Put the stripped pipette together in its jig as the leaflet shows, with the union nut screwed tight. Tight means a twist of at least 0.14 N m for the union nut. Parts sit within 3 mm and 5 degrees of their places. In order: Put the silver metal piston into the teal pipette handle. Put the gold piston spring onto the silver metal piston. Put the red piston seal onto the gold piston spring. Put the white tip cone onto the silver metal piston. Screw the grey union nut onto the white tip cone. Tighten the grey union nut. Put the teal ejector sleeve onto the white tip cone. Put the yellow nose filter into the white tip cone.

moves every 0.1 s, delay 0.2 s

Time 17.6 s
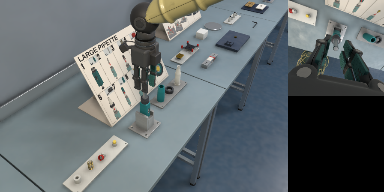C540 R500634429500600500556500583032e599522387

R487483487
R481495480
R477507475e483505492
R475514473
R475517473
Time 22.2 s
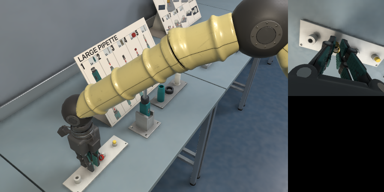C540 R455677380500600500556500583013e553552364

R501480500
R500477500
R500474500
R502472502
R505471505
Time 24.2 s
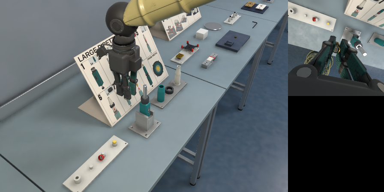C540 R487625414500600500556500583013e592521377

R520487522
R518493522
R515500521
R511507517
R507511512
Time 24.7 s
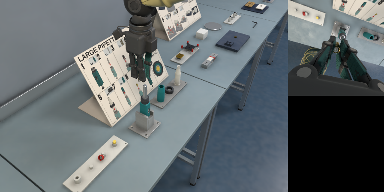C540 R497620425500600500556500583013e600518381

R504512506
R502511501e500503506
R500508499
R500505499
R499503499
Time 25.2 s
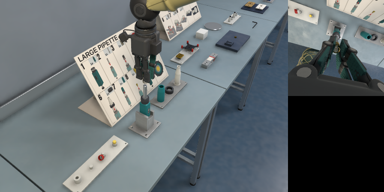C540 R500626429500600500556500583013e601520386

R499502500
hold
R500501500
R500500499
hold
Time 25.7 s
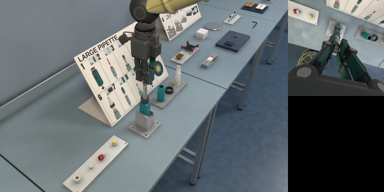C540 R500627429500600500556500583013e601520386

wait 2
R500501500
R500503500
R500505500
R500505500
R500504499
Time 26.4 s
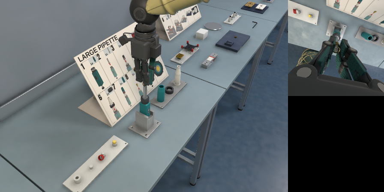C540 R500628429500600500556500583013e601521386

R500504499
R500506500
R500509500
R500511500
R500512500
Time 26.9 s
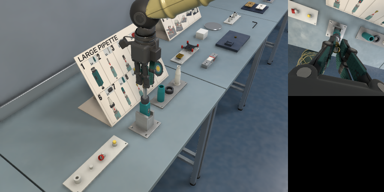C540 R500632429500600500556500583013e599522387

R500512500
R500513500
R500512500
R500510499
R501508499
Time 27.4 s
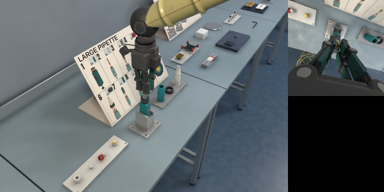C540 R500639429500600500556500583013e597524388

R501506500
R500504500
hold
R500500499
hold
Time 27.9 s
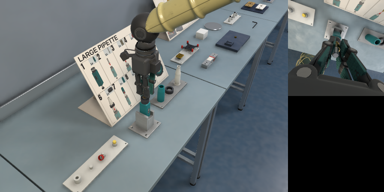C540 R500642429500600500556500583013e596525389

hold
R500500500500500500514
R500500500500500500513
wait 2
R500499499500500500506
R500497499
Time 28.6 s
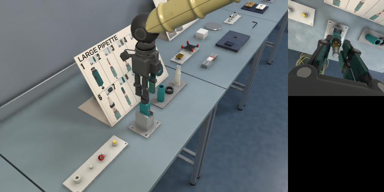C540 R500642429500600500556500583026e596525389

R499494500
R499488500
R500481499
R500475499
R499475499
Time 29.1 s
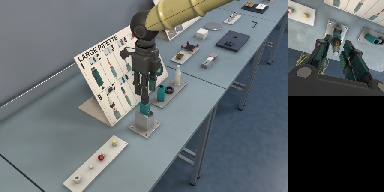C540 R500638429500600500556500583032e598523388

R499484499
R500495500
hold
hold
R500496500500499499500
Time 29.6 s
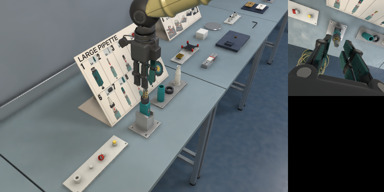C540 R499630429500600500556500583032e600521386

R500491500500497498500
R500488500501493496500
R499487498503488493500
R494491493503485491500
R490498488503485491500e482507493
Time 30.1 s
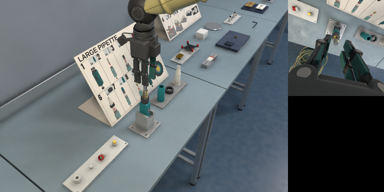C540 R500626429505600501549497587032e598521385

R488505485503485491500
R488509483503485491500
R486512481503485491500
R486513480503485491500
R486515480502485491500
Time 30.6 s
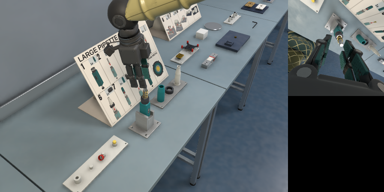C540 R495626423519598510524486596032e589524380

R484516481502485491500
R483516480503485491500
R482516478503485492500
R482516478503485492500
R483516478503485491500
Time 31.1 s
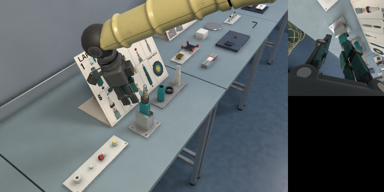C540 R486635412531593521492480598032e574531372

R484517477503485491500
R484517477503485491500e479517484
R483517476502485491500
R481516476502485492500
R481516477503485492500e480519483
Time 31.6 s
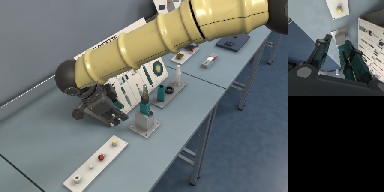C540 R477644400538585536461479590032e561541362

R482516478503485491500e482522496
R483517480503485491500e485524506
R483518482503485492500e485524503
R483517481503485492500e485525502
R485516482503485491500e486523499
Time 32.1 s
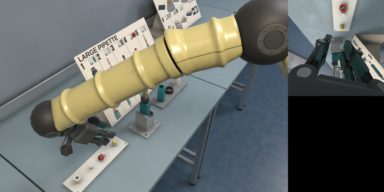C540 R465654386539575553431485571032e548555357

R489519489502485491500e488521500
R493522495502484491500e491519504
R498521501503485492500e495513504
R502519505503487493500
R503516506501491496500
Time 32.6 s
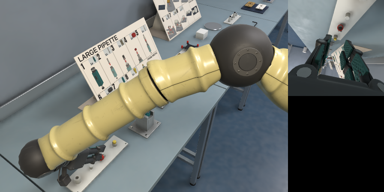C540 R459663380534567566414495550032e543565358

R503513506
R503511506500500500500
R502509504
R501505502
R501502502
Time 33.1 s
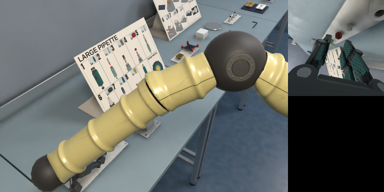C540 R460673384530563571408500538032e541569359

R501501502
R501501501
hold
hold
R501501501
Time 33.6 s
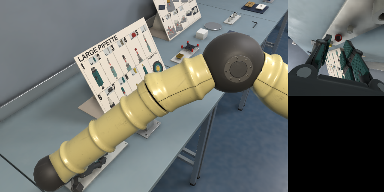C540 R461674384530563571408500538032e541569360

R501502503500500500497
R501503504
R501503504
R502504505
R502504505
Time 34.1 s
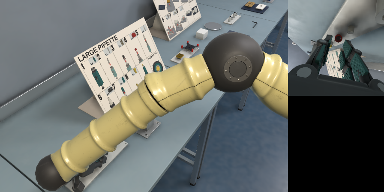C540 R461675386530563571408500538029e541569360

R502503505
R501502504
R501502504500500500497
R501503503e500503505
hold
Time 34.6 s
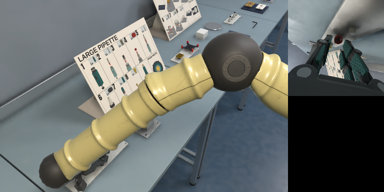C540 R462677388530563571408500538029e541570361

hold
R500499500
hold
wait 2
R500499500500500500496
R501500500
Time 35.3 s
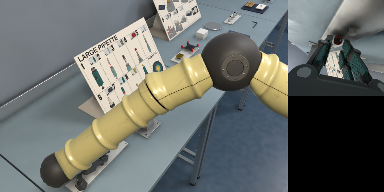C540 R462678389530564571408500538026e542571363

R501500499500500500495
hold
R500500500500500500494
R500500500
hold
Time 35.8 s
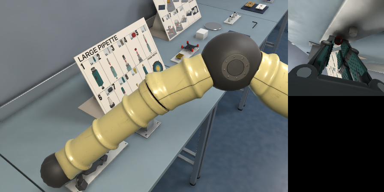C540 R462678389530564571408500538018e542570363

hold
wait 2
R499496498
R499491497
R499487496
R499485496
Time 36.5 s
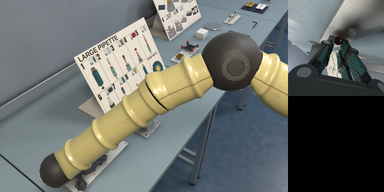C540 R462676388530564571408500538018e542569362

R499482497498504503500
R499480498495508506500e510489511
R500476499494509507500e512488515
R501475500494509507500
R502473502494509507500
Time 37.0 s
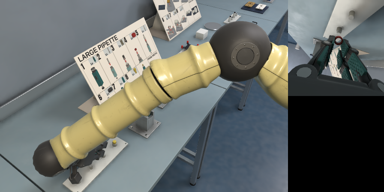C540 R461667387531569566411496545018e545565363

R504472504493509507500
R510475509493510507500
R514477512494510507500
R517478515494509507500e526481527
R519479517493509507500
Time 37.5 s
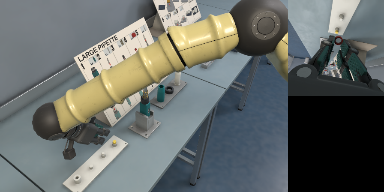C540 R466651390531581550422491562018e556553373

R521482520493510507500
R521482521494510507500
R521481520494509507500
R522480520493509507500e535486528
R522479522493509507500e536488528
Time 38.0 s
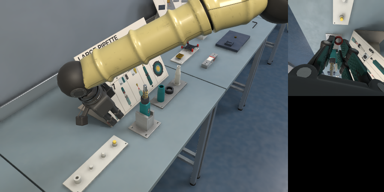C540 R475642400527589537435489575018e569545386

R521480522494510507500e535490526
R521480520494510507500
R521482519494509507500
R520482519494509507500
R519482519493509507500
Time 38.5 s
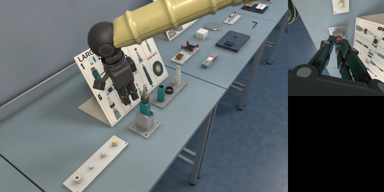C540 R489630412517596520453491588018e593537402

R518484519493509507500
R518487518494509507500e533500521
R517491519494509507500e532503521
R515496519494509506500e529505519
R513502517495507505500
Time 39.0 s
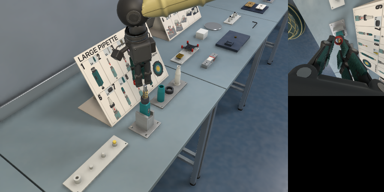C540 R499622423506600506470496595018e612536413

R510507515497505504500
R507510511
R504512505
R502512502
R501510500
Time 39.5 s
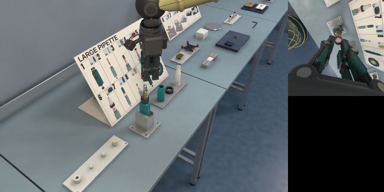C540 R504625430500600500477500597018e620538419

R500507500
R500505500
R500504499
R500503499
hold
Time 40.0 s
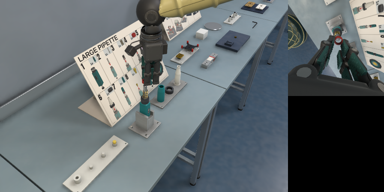C540 R504630430500600500477500597018e619539420

hold
hold
R501502499
R501503499
R501503500
R500503500
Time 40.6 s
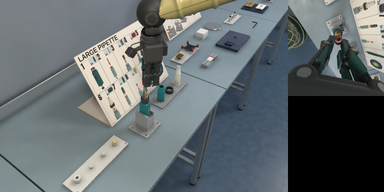C540 R504631430500600500477500597018e619539420

R500502499
hold
hold
hold
hold
R500500500
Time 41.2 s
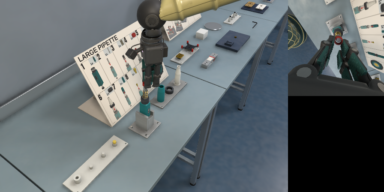C540 R504632430500600500477500597018e619540420

R500500501
hold
R500501500
R500501499
R500502499
R499502499
R499502499
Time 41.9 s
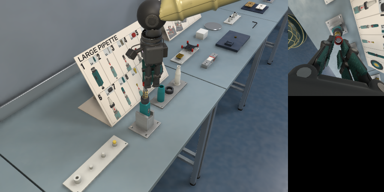C540 R505633431500600500477500597018e619540420

hold
R500500500
hold
hold
R500501499e501503503
R500502499
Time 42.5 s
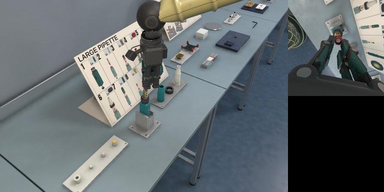C540 R504634430500600500477500597018e619540420

R500504500
R500505500
R500506499
R500506500
R500505500
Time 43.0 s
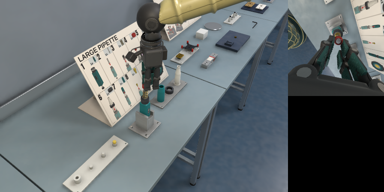C540 R504635430500600500477500597018e619541421

R500503500
R500502500
R500502500
hold
hold
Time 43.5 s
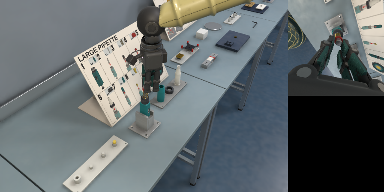C540 R504638431500600500477500597018e618542422

R500500499500500500515
R500500499500500500512
hold
hold
R500499500500500500508
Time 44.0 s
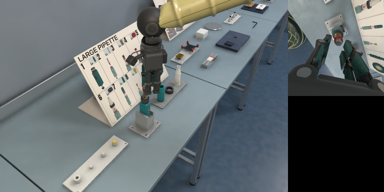C540 R504638431500600500477500597032e618542422

R500497500
R500494500500500500509
R500488499
R499483499
R500481499
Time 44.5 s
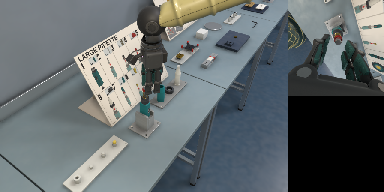C540 R505637431500600500477500597039e618542422

R500482499
R500489499
hold
hold
R500494500e502501502
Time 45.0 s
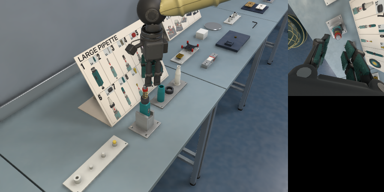C540 R504629430500600500477500597039e620539420

R501487501
R503486507
R506489514
R511496522
R514503528
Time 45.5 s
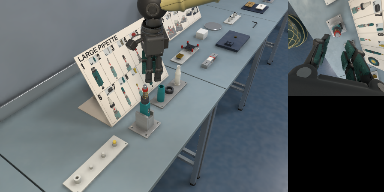C540 R505624433500600500477500597039e622538420

R515508532e513511513
R516511534e513513515
R519512537e514513514
R520512538e515513513
R521514540e514514514
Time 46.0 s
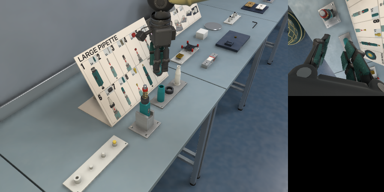C540 R513626448500600500477500597039e628543426

R520514540e513514513
R521514540e513514512
R523513540e513514512
R523513539e512514512
R522515539e511515511
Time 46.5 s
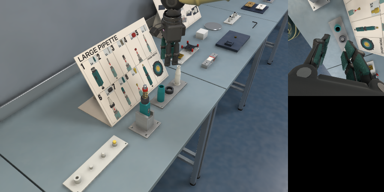C540 R524634470500600500477500597039e636551433

R519520536e508516511
R516524532
R511530522
R506536511
R502536504
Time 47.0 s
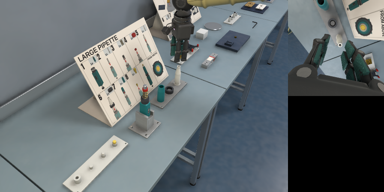C540 R536644491500600500477500597039e641559440

R501534501e498514507
R500529499e499513506
R501525499
R501519499
R500514499
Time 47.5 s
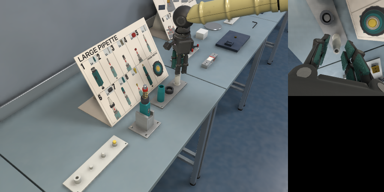C540 R537663494500600500477500597039e639567443

R500509499
R500506499
R500503500
R500502500
hold
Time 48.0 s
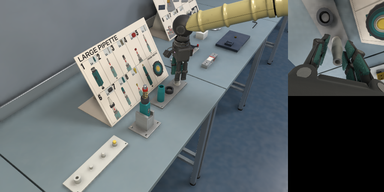C540 R538671494500600500477500597039e638570444

R500500499
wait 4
R500499499
hold
hold
R498499500500500500494
R497499501500500500486
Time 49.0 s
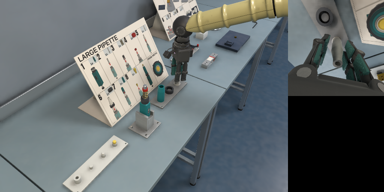C540 R538672494500600500477500597039e638570445

hold
hold
R500499499500500500490
hold
hold
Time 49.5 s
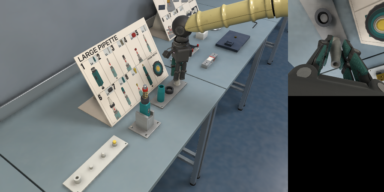C540 R537672495500600500477500597021e637570445

hold
R500499500500500500492
hold
hold
hold
R500494499
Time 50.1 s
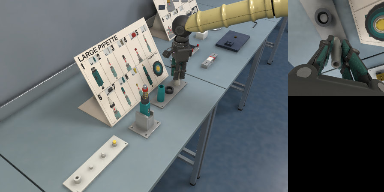C540 R537672495500600500477500597021e637570445

R499487499
R499481499
R499478499e504494498
R499474500e505493497
R500470500e504491496
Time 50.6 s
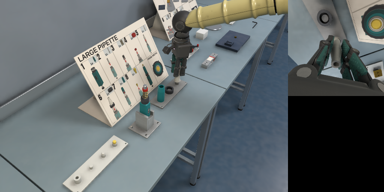C540 R537666495500600500477500597021e638568444

R500466499
R499463497
R497463493
R494464488
R490468479e499485492
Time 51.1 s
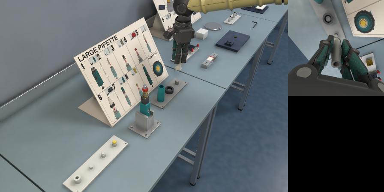C540 R536648494500600500477500597021e640562441

R486472471e497485491
R483477466e494485489
R480480463e491485489
R479480462e489485488
R479479462e488484487
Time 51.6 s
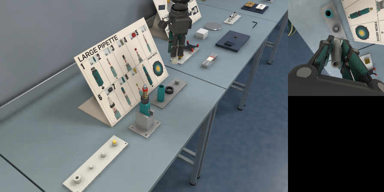C540 R529633480500600500477500597021e639553436

R479479462e488485487
R479481462e487486487
R480482463e487487487
R480482463e488487487
R481484464e488488487
